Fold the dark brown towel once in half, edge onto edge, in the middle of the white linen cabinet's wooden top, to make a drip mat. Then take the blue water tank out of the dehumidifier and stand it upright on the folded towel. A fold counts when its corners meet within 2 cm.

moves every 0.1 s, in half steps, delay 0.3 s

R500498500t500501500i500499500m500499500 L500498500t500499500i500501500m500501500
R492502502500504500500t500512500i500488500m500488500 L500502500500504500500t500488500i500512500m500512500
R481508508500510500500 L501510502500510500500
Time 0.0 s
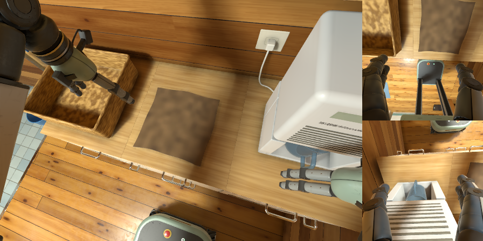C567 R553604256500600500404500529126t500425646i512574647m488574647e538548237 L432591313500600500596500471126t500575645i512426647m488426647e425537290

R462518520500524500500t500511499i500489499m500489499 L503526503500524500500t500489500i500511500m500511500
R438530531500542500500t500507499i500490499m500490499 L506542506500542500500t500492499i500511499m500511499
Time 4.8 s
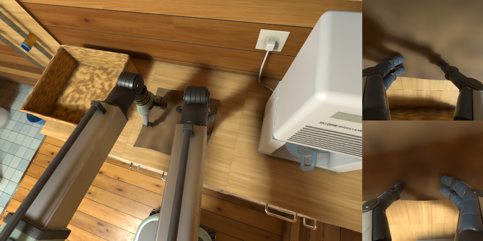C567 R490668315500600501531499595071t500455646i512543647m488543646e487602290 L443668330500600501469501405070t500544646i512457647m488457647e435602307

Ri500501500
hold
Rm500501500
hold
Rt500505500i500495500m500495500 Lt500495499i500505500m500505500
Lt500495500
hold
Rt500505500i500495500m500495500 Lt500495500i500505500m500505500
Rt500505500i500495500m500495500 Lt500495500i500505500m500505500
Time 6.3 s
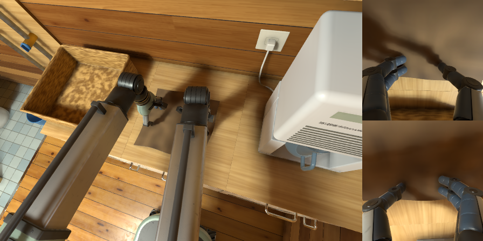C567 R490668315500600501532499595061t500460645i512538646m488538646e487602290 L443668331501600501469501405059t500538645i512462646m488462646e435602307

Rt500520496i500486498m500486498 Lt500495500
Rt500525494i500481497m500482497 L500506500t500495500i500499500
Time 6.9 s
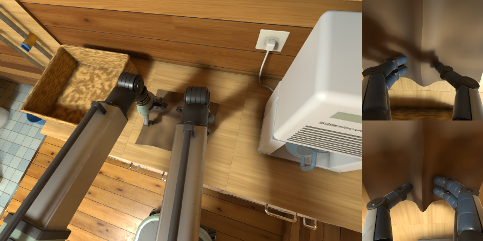C567 R490668315500600501532499595032t500477642i512526645m488526645e487603290 L443668330501600501469501405052t500532645i512463647m488463646e434602307

Rt500508499i500491499m500491499 Lt500495500
Rt500509498i500491498m500491498 Lt500495500
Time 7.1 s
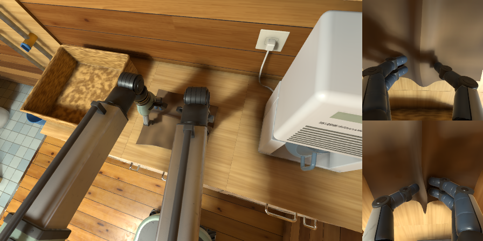C567 R490668315500600501532499595012t500488639i512517643m488516642e487603290 L443668330501600500469501405050t500530646i512463646m488463646e435602307

Rt500509497i500490498m500491498 Lt500495500
Rt500511496i500489497m500489497 Lt500495500
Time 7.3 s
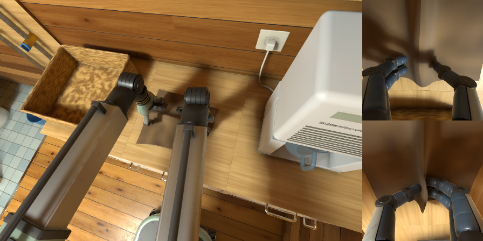C567 R490669315500600501531499595004t500491639i512512642m488512642e487603290 L443668330501600500469501405047t500528646i512463646m488463646e435602307

Ri500489496 Lt500495500
Rt500512495i500489496m500488496 Lt500495500
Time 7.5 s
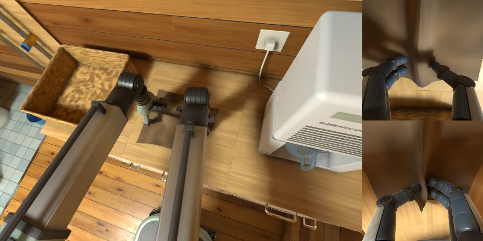C567 R490668315500600501531499595003t500491641i512511643m488511643e487603290 L443668330501600500469501405045t500525646i512463646m488463646e435602307

Rt500513494i500488495 Lt500495500
Rm500487495 Lt500495500
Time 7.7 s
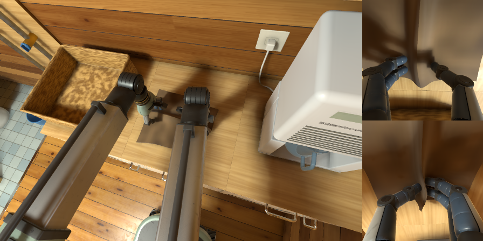C567 R490668315500600501532499595003t500491641i512510644m488511644e487603290 L443668330501600500469501405043t500523646i512463646m488463646e435602307

Lt500495500
Lt500495500
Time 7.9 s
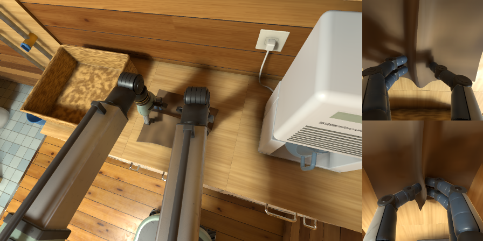C567 R490668315500600501532499595002t500491642i512510644m488511644e487603290 L443668330501600500469501405041t500521646i512463646m488463646e435602307

Lt500495500
Lt500494500
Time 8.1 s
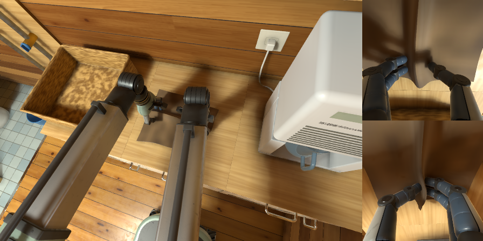C567 R490668315500600501532499595002t500491642i512510644m488511645e487603290 L443668330500600500469501405038t500518646i512463646m488463646e435602307

Lt500494500
Lt500494500
